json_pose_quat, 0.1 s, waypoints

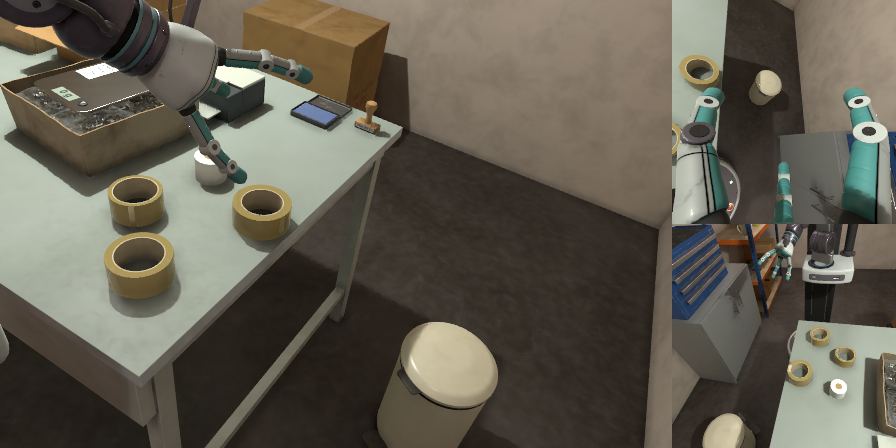R 387 -172 379, 69 -37 -62, -40 -91 9, 119, tips 0 -69 123, 59 34 123, -59 34 123. Camera -4 -452 641, 71 30 -64, 49 -86 14
{"arm": {"position": [0.387, -0.172, 0.379], "rotation": [0.129, 0.884, -0.167, 0.417], "gripper": 0.119, "thumb": [0.000, -0.069, 0.123], "index": [0.059, 0.034, 0.123], "middle": [-0.059, 0.034, 0.123]}}

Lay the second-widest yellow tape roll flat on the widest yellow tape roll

{"arm": {"position": [0.389, -0.168, 0.375], "gripper": 0.106, "thumb": [0.000, -0.057, 0.123], "index": [0.049, 0.028, 0.123], "middle": [-0.049, 0.028, 0.123]}}
